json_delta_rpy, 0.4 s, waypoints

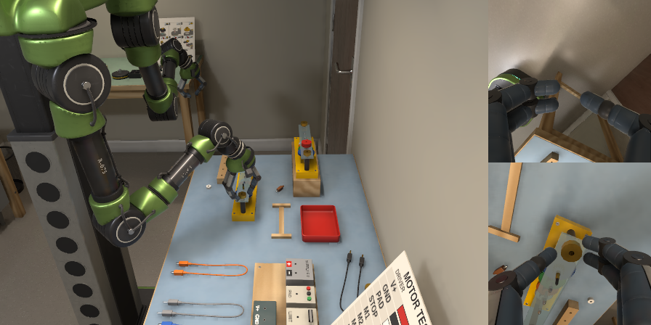R 375 68 100, 0 0 -100, -88 -48 0, 31, tips 0 -24 145, 12 23 147, -12 24 147. L 100 759 142, 0 0 -100, 85 53 0, 22, tips 0 20 130, 12 -19 130, -12 -19 131. Base. Camera 499 -1005 851, -9 85 -51, 100 7 -5

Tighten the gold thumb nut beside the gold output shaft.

{"right": {"position": {"x": 0.2, "y": 0.1, "z": 0.8}, "rotation": {"roll": 0.2, "pitch": 0.0, "yaw": 1.2}, "grip": 0.17, "thumb": {"thumb_x": 0.0, "thumb_y": 5.0, "thumb_z": 0.0}, "index": {"index_x": 0.0, "index_y": -5.0, "index_z": 0.0}, "middle": {"middle_x": 0.0, "middle_y": -6.0, "middle_z": 0.0}}, "left": {"position": {"x": 0.1, "y": 0.0, "z": 0.0}, "grip": 0.18, "thumb": {"thumb_x": 0.0, "thumb_y": 0.1, "thumb_z": -0.1}, "index": {"index_x": 0.0, "index_y": -0.1, "index_z": -0.1}, "middle": {"middle_x": 0.0, "middle_y": -0.1, "middle_z": -0.1}}}
